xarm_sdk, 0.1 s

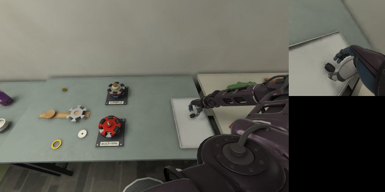R 307 -507 53, -21 4 -98, 96 -17 -22, 36, tips 13 15 105, 20 64 106, 5 64 105, -8 34 55, -18 33 50. Base. Head -31 50. Camera 116 -44 689, 55 -33 -77, -51 -86 0
arm.set_servo_cartesian([307.4, -506.9, 52.7, -167.5, -0.1, 80.0])
arm.set_gripper_position(381)
arm.move_thumb(12.9, 14.9, 104.6)
arm.move_index(20.2, 63.6, 105.7)
arm.move_middle(5.1, 63.6, 105.3)
arm.move_ring(-8.1, 34.0, 55.3)
arm.move_little(-17.8, 32.8, 49.9)
base.move(0.0, 0.0, 0.0)
head.move(-30.8, 50.1)

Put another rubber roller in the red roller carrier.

arm.set_servo_cartesian([306.2, -509.3, 48.1, -167.3, 0.3, 79.6])
arm.set_gripper_position(384)
arm.move_thumb(12.8, 14.5, 104.8)
arm.move_index(20.2, 64.2, 105.9)
arm.move_middle(5.1, 63.6, 105.4)
arm.move_ring(-8.1, 34.0, 54.6)
arm.move_little(-17.8, 32.9, 49.7)
base.move(0.0, -0.1, 0.0)
